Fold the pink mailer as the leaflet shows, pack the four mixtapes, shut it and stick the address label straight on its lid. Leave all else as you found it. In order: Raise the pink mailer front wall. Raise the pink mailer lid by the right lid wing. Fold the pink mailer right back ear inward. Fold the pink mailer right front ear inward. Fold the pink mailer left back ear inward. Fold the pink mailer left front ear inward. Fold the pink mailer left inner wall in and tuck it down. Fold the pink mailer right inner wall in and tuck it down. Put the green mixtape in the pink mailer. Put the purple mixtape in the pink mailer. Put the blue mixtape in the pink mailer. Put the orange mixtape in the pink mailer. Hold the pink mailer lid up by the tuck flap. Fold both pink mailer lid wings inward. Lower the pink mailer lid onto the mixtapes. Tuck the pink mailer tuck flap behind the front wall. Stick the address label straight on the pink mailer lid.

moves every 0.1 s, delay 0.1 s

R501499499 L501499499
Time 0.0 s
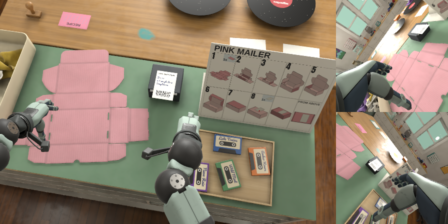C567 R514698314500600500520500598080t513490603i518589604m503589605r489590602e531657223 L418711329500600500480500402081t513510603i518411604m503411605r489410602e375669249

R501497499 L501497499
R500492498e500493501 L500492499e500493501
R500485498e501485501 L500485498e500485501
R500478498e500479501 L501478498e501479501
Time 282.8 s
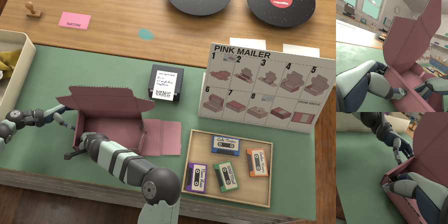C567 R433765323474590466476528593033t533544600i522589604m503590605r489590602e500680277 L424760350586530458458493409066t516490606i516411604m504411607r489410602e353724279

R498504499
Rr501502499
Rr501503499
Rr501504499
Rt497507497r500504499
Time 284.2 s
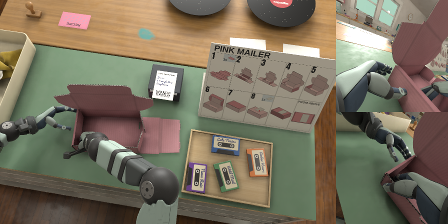C567 R432765323474590466476528593032t532545599i522590604m503590605r491592601e499681277 L417760349593532483484495401064t517490606i516413605m504414608r489410602e338723271

Rr494487503 L496496481507493505500
Rr494487503 L497495481507496505500e484497486
R501504497498499500500r495489503e500507503 L498497488504499503500e491500492
hold
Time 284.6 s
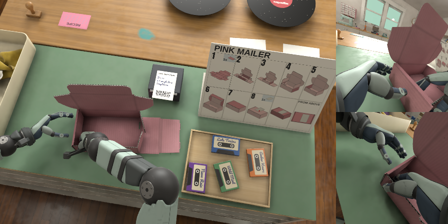C567 R432765323474591466475528593032t532545600i522590604m503590605r487585603e499681278 L415759342592539493491503400064t517490606i516413605m504414608r489410602e331721265

hold
hold
L501499499
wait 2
Lt499505501m500499500
Lt497512500i501499500m500498499
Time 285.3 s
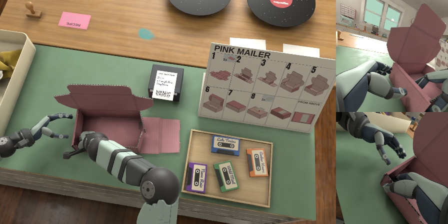C567 R432765324474591466475527593032t531544600i522589604m503590605r487584604e500681278 L415759342592539492491503401065t517491606i516413605m504414608r489410602e331721265

Lt496517498i501498500m499497498
Lt497515497m499497498
hold
hold
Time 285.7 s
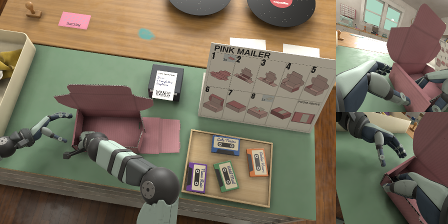C567 R432765324474591466475527593032t531544600i522589604m503590605r487584604e500681278 L415759342592539492490503401081t513508604i517411604m503411606r489410602e331721265

Lt499502499m500499499
hold
hold
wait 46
L499498499503501502500t500492501i500506501m500503500r500502500
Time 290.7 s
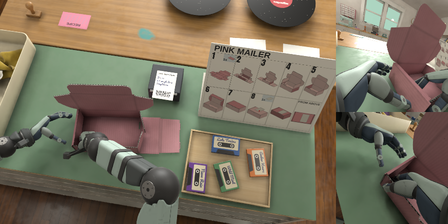C567 R432765324474591466475527593032t531544600i522589604m503590605r487584604e500681278 L415759342592539492490503401081t512510603i517411604m503410605r489410602e331721265

L498497498507503503500t500488501i500510501m500506500r500506500
L497495497511505505500t500487501i500512501m500509500r500509500
L497494497513506506500t500488500i500511500m500511500r500510500
L498493498513507506500t500493500i500510500m500511500r500510500
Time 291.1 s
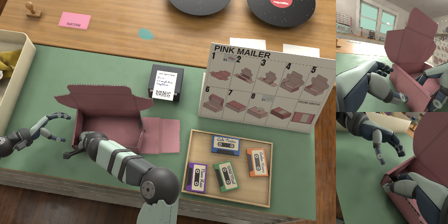C567 R432765324474591466475527593032t531545600i522589604m503590605r487584604e500681278 L414758341589546493484516403062t512496604i517424605m503419605r490419602e330719264

L498493498513507507500t500494500i500505500m500511500r500511500
L499493498514507507500t500495500i500505500m500505500r500510500
L500493498514507506500m500505500r500504500
L501494499512509506500t500497500i500502500m500501500r500503500
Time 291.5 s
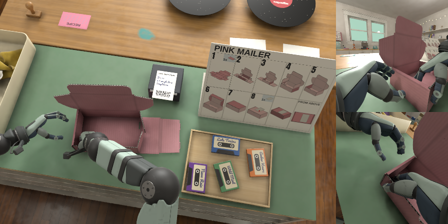C567 R432765324474591466475527593032t531544600i522589604m503590605r487584604e500681278 L413755341583555494471533410047t512490604i517431605m503429605r490431602e330717264

L502493500511511506500t500493500i500503500m500502500
L503493500510512506500t500500501i500501500m500502500
L503493500510511506500
L504493500510511506500t500503500m500502500
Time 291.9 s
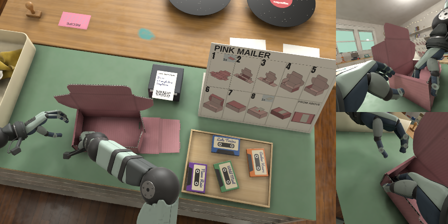C567 R432765324474591466475527593032t531544600i522589604m503590605r487584604e500681278 L413753341577564490454543422043t512488605i517433605m503431605r490432602e333714267

L504494501510511506500
L505494500510511506500
L505494500511511506500
L504494500510511507500
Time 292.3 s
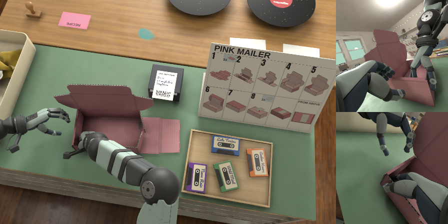C567 R432765324474591466475527593032t531544600i522589604m503590605r487584604e500681278 L415751341569572489439549438044t512489604i517433605m503432605r490432602e337711270

L505493500510511508500
L507493500510510508500
L508494500511510508500
L509494500511510508500
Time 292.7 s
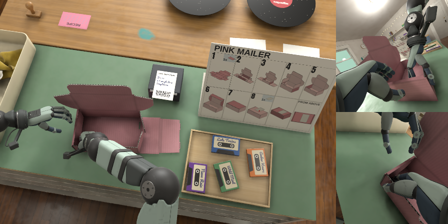C567 R432765324474591466475527593032t531544600i522589604m503590605r487584604e500681278 L417749342559581491425550456044t512489604i517433605m503432605r490432602e341705274

L510493501511510509500
L510494502510509509500
L511494503510509508500
L510495503510509508500
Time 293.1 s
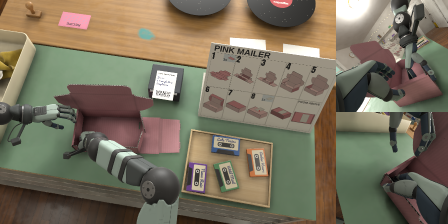C567 R432765324474591466475527593032t531544600i522589604m503590605r487584604e500681278 L420746343547588496414545475044t512489604i517433605m503432605r490432602e348699277

L510497502510510509500
L510500503508509510500
L509504504506507511500
L507508504503504510500
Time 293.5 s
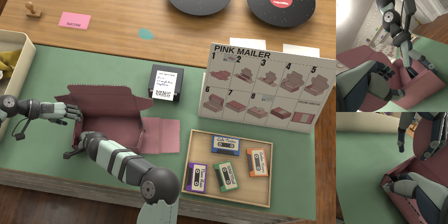C567 R432765324474591466475527593032t531544600i522589604m503590605r487584604e500681278 L424747345534594502406534492044t512489604i517433605m503432605r490432602e357694280

L505510503501502509500
L503506502500501506500
L502502500
hold
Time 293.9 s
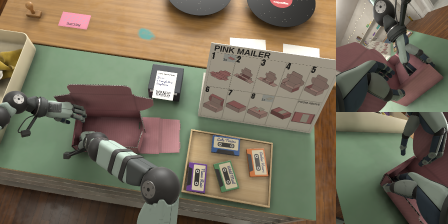C567 R432765324474591466475527593032t531545600i522589604m503590605r487584604e500681278 L425750346526597502404526494044t512489604i517433605m503432605r490432602e362693281

hold
hold
hold
L500506499
L499513500
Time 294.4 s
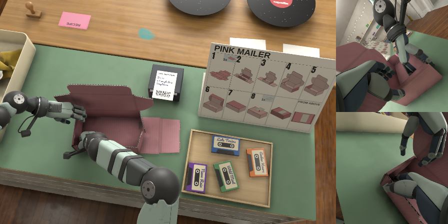C567 R432765324474591466475527593032t531545600i522589604m503590605r487584604e500681278 L425751346526597502404526494044t512489604i517433605m503432605r490432602e362693281

L500519500
L501522499500501501500
L501521499
L500519499500501501500
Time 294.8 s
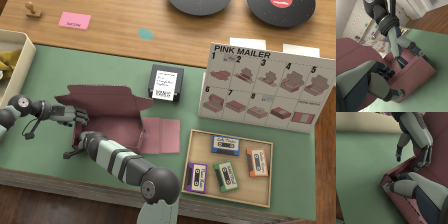C567 R432765324474591466475527593032t531545600i522589604m503590605r487584604e500681278 L425759346525597501403525495044t512489604i517433605m503432605r490432602e363698283

L500517499500501501500
L501515499500501501500
L501513499
L501511498500501501500
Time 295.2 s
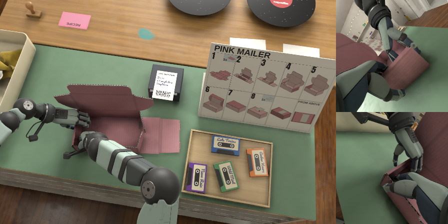C567 R432765324474591466475527593032t531545600i522589604m503590605r487584604e500681278 L425766346524597501403524496044t512489604i517433605m503432605r490432602e365702284

L500508498
L500505499
hold
hold
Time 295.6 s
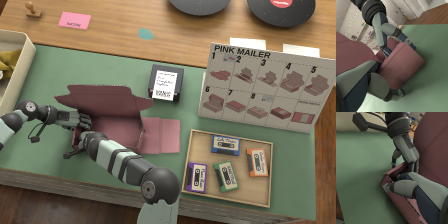C567 R432765324474591466475527593032t531545600i522589604m503590605r487584604e500681278 L425769346523597501403523497044t512489604i517433605m503432605r490432602e365703284

hold
Lt500496500i500503500m500503500r500504500
Lt500495500i500505500m500505500r500505500
Lt500495500m500505500r500505500
Lt500496500i501505500m500505500r500505500
Lt500496500i501505500m500505500r500506500
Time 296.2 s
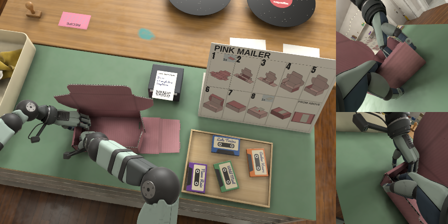C567 R432765324474591466475527593032t531545600i522589604m503590605r487584604e500681278 L425769346523597501403523497034t513484604i517438605m504438605r490438602e365703284

Lt500496500i500505500m500505500r500506500
L500500499t500496500i500505500m500505500r500506500
Lt500496500i500505500m500505500r500506500
Lt500496500i500505500m500505500r500506500
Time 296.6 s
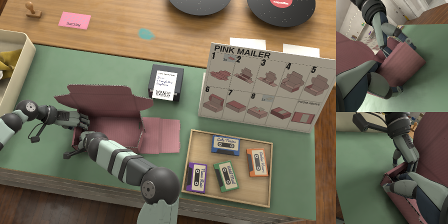C567 R432765324474591466475527593032t531545600i522589604m503590605r487584604e500681278 L425769346523597501403523497023t513480604i518444605m504444605r490445603e365703284

Lt500496500i500505500m500505500r500506500
Lt500496500i500505500m500505500r500506500
Lt500496500i500505500m500505500r500506500
Lt500495500i500505500m500505500r500506500
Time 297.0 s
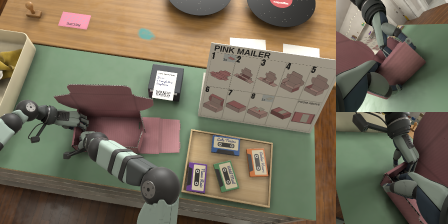C567 R432765324474591466475527593032t531545600i522589604m503590605r487584604e500681278 L425769346523597501403523497013t513476605i518450605m504450605r490452603e365703284

Lt499500500i500506500m500505500r500506499
Li500506500m500505500r500501499
Li500505500m500505500
Lt501492498i500502498m500500499r500503499
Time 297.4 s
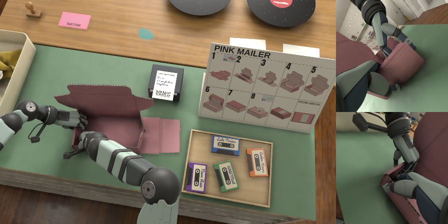C567 R432765324474591466475527593032t531545600i522589604m503590605r487584604e500681278 L425769346523597501403523497008t512476605i518456606m503455606r489454603e365703284

Lt501486496i499504497m500501498r500503499
Lt502482495i499506497m500502498
Lt502484495i499506497m500503498r501504498
hold
Li500507497m500504498
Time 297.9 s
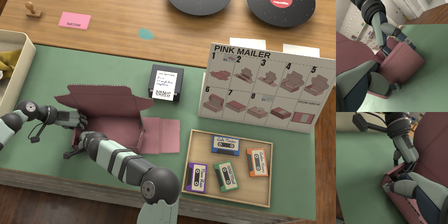C567 R432765324474591466475527593032t531545600i522589604m503590605r487584604e500681278 L425769346523597501403523497005t512473604i517456605m503455605r489454603e365703284

L501500500
L501501500
L501502500
hold
L501503499
L501504499
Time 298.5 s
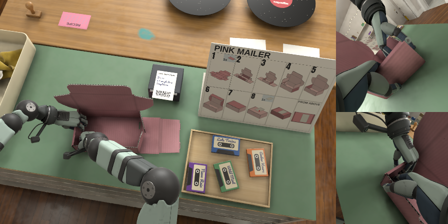C567 R432765324474591466475527593032t531545600i522589604m503590605r486584604e500681278 L425769346523597501403523497005t513473604i518456605m503455605r489454603e366704284

hold
hold
L501505500t501486496
hold
L501506499
L501507500
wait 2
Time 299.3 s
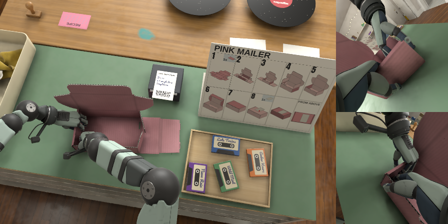C567 R432765323474591466475527593032t531545600i522590604m503590605r486584604e500681278 L425769346523597501403523497005t513473604i518456605m503455605r489454602e366704284

L501507499
L501508499
hold
L501509499
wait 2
L501509500t499487496i499505498m501503499
Lt499489497i499504498m501502499
L500510500t499490497
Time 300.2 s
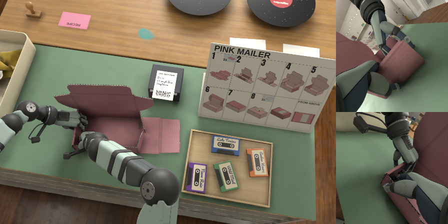C567 R432765323474591466475527593032t531545600i523590604m503590605r486584604e500681278 L425770346523597501403523497005t513473604i518456605m503455605r489454602e366705284

L500511499t499491498i499503499
L500512499m500502499r501504498
Lt501492498r500502499
L501512499m500502499
Lr500502499
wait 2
R502503498t499502499i502500500r502503499 L501513499
R503501498t500501500i500501500r500500501 L501514499t500494499
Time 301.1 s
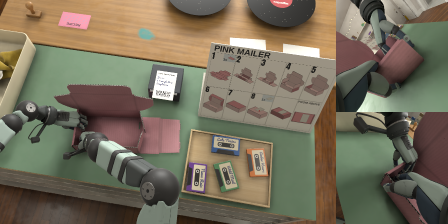C567 R432765323474591466475527593032t531545599i523590604m503590605r486584604e500681278 L424770346523597502403523497005t513472604i517455605m504453605r489452603e366705285

R506497498t500499500i499500500r500501500 L501515499
R508491498t501498500i499500500r499499500
R510482498t501492502i498500500r500501499 L501515498
R511477497t492484504i497500500r502503499
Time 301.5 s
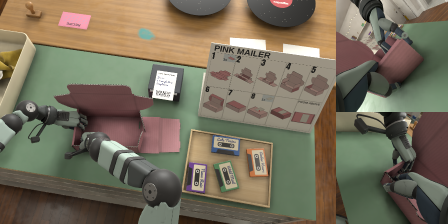C567 R434762322474590465475529592032t531545599i522589604m503590605r486585604e502679276 L424770346523597502403523497005t514471603i517454605m504453605r489452603e366705285

R511477499502498499500t490478505i497500500r503504499
R510480500505495497500t488476504i497500500
R511483502508493496500t491478502r501502499
R511485503510491495500t492481500r501501499
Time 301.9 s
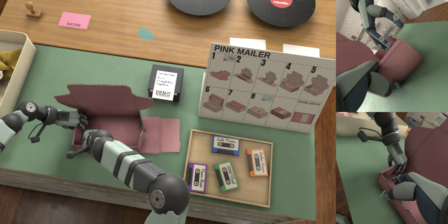C567 R439753322478592468471525592056t521521605i519589604m503590605r489589603e506672271 L424770346523597502403523497005t514471603i517454605m504453605r489452603e366705285

R511486505511490495500t494484499
R510487506511490494500t496488499
R510489508511491494500r500501500
R510491508511490495500t499496500
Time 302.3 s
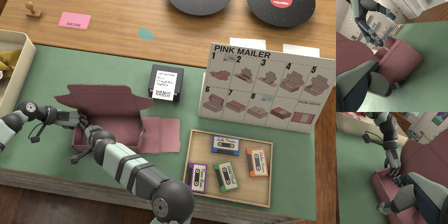C567 R444747324490598481460513591074t514503604i518589604m503590605r490589602e507667267 L424770346523597502403523497005t514471603i517454605m504453605r489452603e366705285

R511492508511490495500t499498500
R511494508511490495500
R511497508508489497500
R513498509505488498500
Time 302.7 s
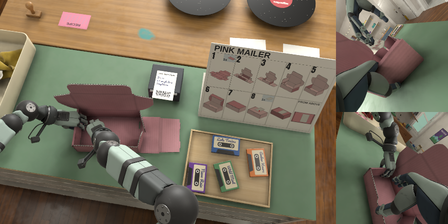C567 R448744327499600497447502585077t513500604i518589604m503590605r489590602e510665265 L424770346523597502403523497005t514471603i517454605m504453605r489452603e366705285

R516499508503486499500
R516499507501484500500e517509501
R517500508500484500500
R517499509500485500500r500499500
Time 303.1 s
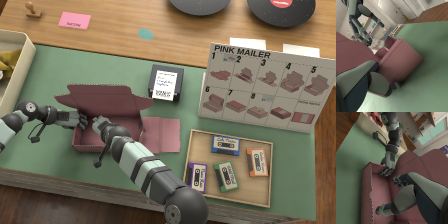C567 R455743331500600500430500571077t513500604i518589604m503590605r489590602e516668265 L424770346523597502403523497005t514471603i517454605m504453605r489452603e366705285

R518499508499485500500m500499500
R519499508499484500500i500499500r500498500
R519500509500484500500i500498501m500498500r500498500
R519501510500485500500i500498501m500497500r500497500
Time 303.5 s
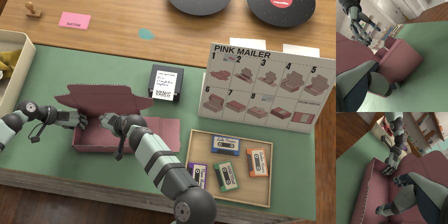C567 R462742334500600500415500553076t513500604i518588604m503589605r489589602e519671266 L424770346523597502403523497005t514471603i517454605m504453605r489452603e366705285

R517501509500487500500i500498501m500497500r500497500
R513501507500491500500i500497501m500497500r500497500
R506500504500495500500i500497500m500497500r500497500
Ri500497500m500497500r500497500
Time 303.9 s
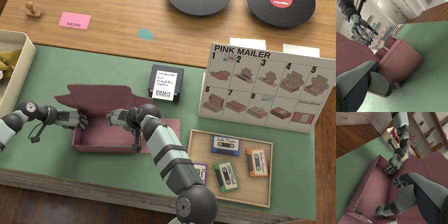C567 R468743337500600500408500539073t513500604i518585605m503586605r490585602e519673267 L424770346523597502403523497005t514471603i517454606m504453605r489452603e366705285

Ri500498500m500497500r500497500
R500501500i500498500m500497500
Ri500497500m500497500r500497500 Lt500496500i500503499m500502500r501502499
Ri500497500m500497500 L501513498t500499500i500501500m500501500r500501500
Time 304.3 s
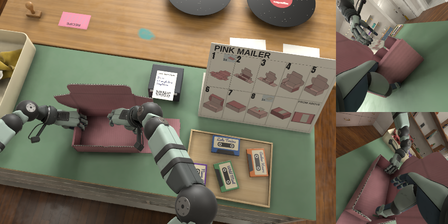C567 R468742337500600500407500538069t513500604i518581606m503582605r490581602e519673267 L424770346523597502403523497005t514471604i517454606m504453605r489452603e366705285

Ri500498500m500497500r500498500 L502511498t500501500i500499500m500500499r500499500
L502508498m500499500
Ri500499500 L502504498499500500500t500502500r500499500
L501500498i500499500m500499500r500499500
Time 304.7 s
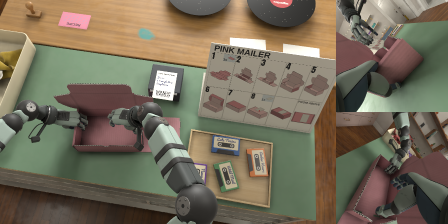C567 R468743337500600500407500538067t513500604i518579606m503579605r490580602e519673267 L424770347523597501403523497007t514472603i518452606m504451605r489450603e366704285

L501497498t499504500i500497499m500497499r500497500
L500495497t499509501i500491499m500490499r500492499
R500499498 L500494497t498514501i500485499m500488499r500489499
L499496498t499517500i499481498m500486499r500489499
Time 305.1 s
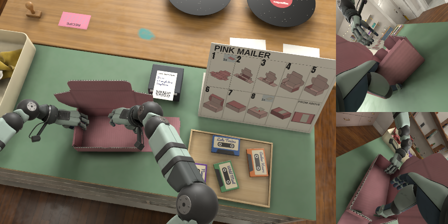C567 R469743337500600500407500538066t513500604i518579606m503579605r490580602e520673266 L425769346523597501403523497021t514479604i518446605m504445605r489445602e366703284

Lt499516499m500491500r500491500
Lt500507500i500496501r501494500
Lt500498501i501502502m500499501r501496500
Lt500494501r501499500
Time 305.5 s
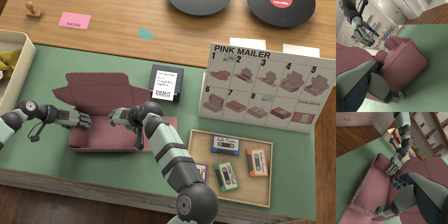C567 R469743337500600500407500538066t513500604i518579606m503579605r490580602e520673267 L425768346523597501403523497050t513495604i517431605m504434605r489434602e366703284

Lt500493500r500501500
L499500498m499502500
hold
L499500498
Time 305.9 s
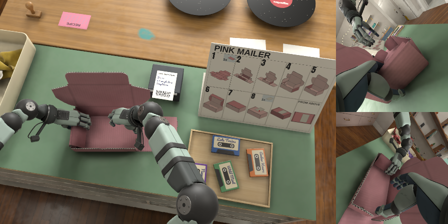C567 R469743337500600500407500538066t513500604i518579606m503579605r490580602e520673267 L425769346523597501403523497041t513488604i518434606m503434605r490434602e365703284

hold
hold
Lm501501500
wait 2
R493500498500499500500t500504500i500498500m500496500r500496500 L499500499t500497500i500505499r500503500
R486500497500497500500t500506500i500496500m500495500r500494500 Lt500495500i500506499r500505500
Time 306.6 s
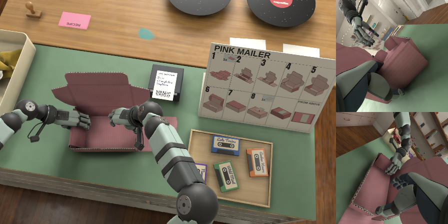C567 R468743337500600500407500537065t513500604i518578606m503578605r490579602e519673267 L424769346523597501403523497039t513487604i518435606m504434605r490434602e365703284

R478500495500495500500i500496500m500495500 Li500506500m499500500r500505500
R474500494500494500500t500505500i500496500m500495500r500495500 L499499499500500501500t500498500i500501500m500501500r500505500
R472500494500494500500t500505500i500496500m500495500r500495500 L499499499t500493499i500502500m500502500r500503500
R473501495500494500500t500505500i500496500m500495500r500495500 L499499499t501489498i499505499m500504499
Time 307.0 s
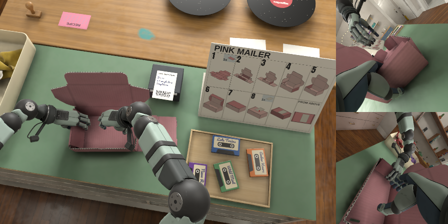C567 R457743335500600500405500530053t513507604i518573606m503571605r490572602e514673269 L424769346522598501402522497034t513484604i518438605m503436605r490439602e366703284

R473502495500493500500t500505500i500496500m500495500r500495500 Lt501489498r500502499
R473501495500493500500t500505500i500496500m500495500r500495500 L499499499t501489498i500507499m500505499r500503499
R474501496500494500500t500504500i500495500m500495500r500495500 L498499499i500507499m500504500r500503499
R474502496500494500500t500504500i500495500m500495500r500495500 L498499499500500501500t500493499i500507499m500504500
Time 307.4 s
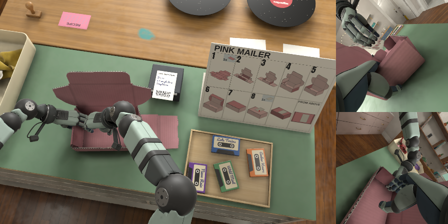C567 R446744334501600500402501521041t513513604i518568606m503565605r490566602e506674272 L423769347522598501402522497021t513475603i518443605m503441604r490441602e365703284

R473503495500494500500t500504500i500495500m500495500r500495500 L498499499i500507499m500503500r500502500
R474502495500494501500t500504500i500495500m500495500r500495500 L498498499t500493498i500507498m500503499r500501500
R473503495500495501500t500504500i500494500m500495500r500495500 L498498500t500492498i500507498m500504499
R473503496500495500500t500504500i500494500m500495500r500495500 L498498500i500507498m500503500
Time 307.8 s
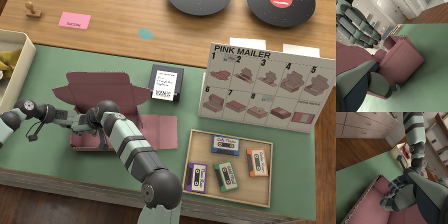C567 R435745333500600499401500512031t513517604i517562606m503559605r490560602e499676275 L422769347521598501402521497017t513474603i518445605m503444604r490443602e366703284

R472504496501495500500t500504500i500494500m500495500r500495500
R473504496501495500500t500504500i500494500m500495500r500495500 L498499499
R479504496500496500500t500504500i500494500m500495500r500495500 L498499499t500492498i499507498m500503499
R485504497t500504500i500494500m500495500r500495500
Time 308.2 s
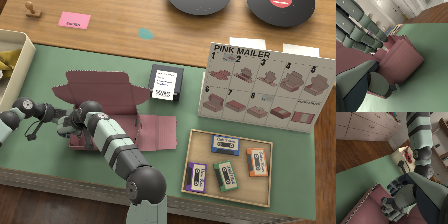C567 R423747331501600500400501505019t513521604i517554606m503553605r490553602e490678277 L421769347521598500402521497016t513474603i518446605m503445605r490443602e365703284

R493503498500499500500t500504500i500494500m500495500r500495500 L500499498
Rt500504500i500494500m500495500r500495500
R501499498t500505500i500494500m500495500r500495500
Rt500505500i500493500m500495500r500495500
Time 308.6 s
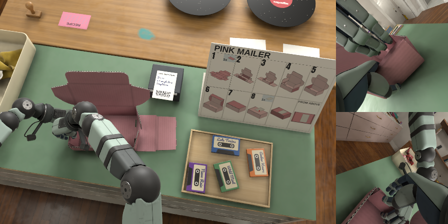C567 R421748331501600499400501504008t513526605i517547606m503547605r490547602e489679278 L421769347521598500402521497015t513473603i517447605m503445604r490443602e365703284

Rt500505500m500495500r500495500
Rt500505500i500496499
Rt500505500
Rt500505500 L501498499
